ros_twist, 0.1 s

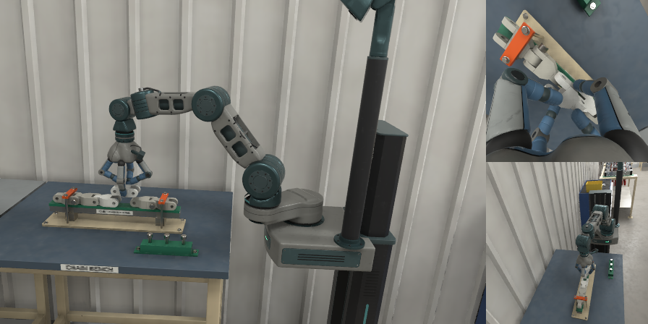R 641 -31 135, 0 0 -100, 100 -1 0, 26, tips 0 -22 128, 29 0 161, 0 23 128, -29 0 161. Base. Camera 302 1239 636, -3 -96 -29, -100 1 6

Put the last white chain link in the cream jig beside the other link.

twist: {linear: {x: 0.002, y: 0.000, z: -0.020}, angular: {x: -0.02, y: -0.09, z: 0.08}}
gripper: {position: 0.026}
thumb: {thumb_x: 0.000, thumb_y: 0.000, thumb_z: 0.000}
index: {index_x: 0.000, index_y: 0.000, index_z: 0.000}
middle: {middle_x: 0.000, middle_y: 0.000, middle_z: 0.000}
ring: {ring_x: 0.000, ring_y: 0.000, ring_z: 0.000}
cmd_vel: {linear: {x: 0.000, y: 0.000}, angular: {z: 0.00}}
